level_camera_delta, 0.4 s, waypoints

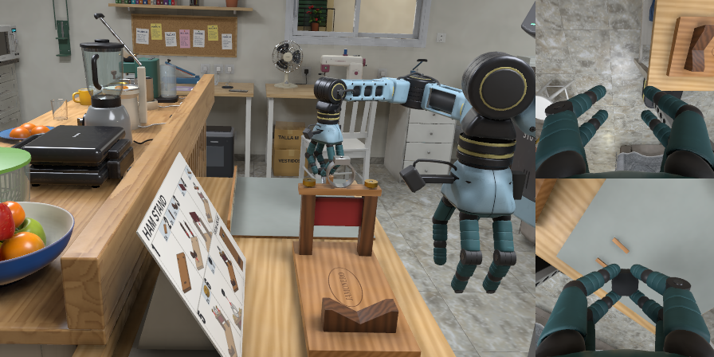R 170 424 1350, -1 100 -2, -70 1 72, 12, tips 19 -13 130, 19 15 130, -19 13 130, -19 -12 130. L 248 292 550, 0 100 0, -2 0 100, 46, tips 19 31 131, 19 -31 131, -19 -31 131, -19 31 131. Base. Camera 573, 1 32 95, 100 -3 0

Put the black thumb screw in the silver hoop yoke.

R503410389499432501488t499510496i501483493m501484493r501516493 L500500499500500500499t500500500i500500500m500500500r500499500 B500500500
